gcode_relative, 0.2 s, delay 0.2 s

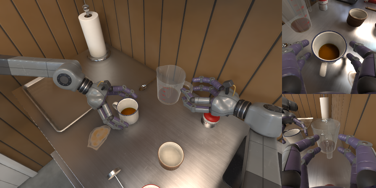R 806 -116 1014, 5 96 -28, 100 -5 0, 55, tips 22 -37 176, 22 37 176, -22 37 176, -22 -37 176. L 594 42 946, 39 -67 -63, -87 -49 -1, 121, tips 22 70 176, 22 -70 176, -22 -70 176, -22 70 176. Camera 365 -278 1517, 45 45 -77, 68 -73 -4

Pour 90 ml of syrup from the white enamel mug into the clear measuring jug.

T1 G91 G1 X-0.9 Y-8.4 Z1.9 A0.0 B0.2 C-0.5 S55.2
T2 G91 G1 X-2.3 Y4.4 Z4.5 A0.0 B0.0 C0.0 S128.6
T2 M100 (thumb) 0.0 2.7 0.0
T2 M100 (index) 0.0 -2.7 0.1
T2 M100 (middle) 0.0 -2.7 0.0
T2 M100 (ring) 0.0 2.7 0.0
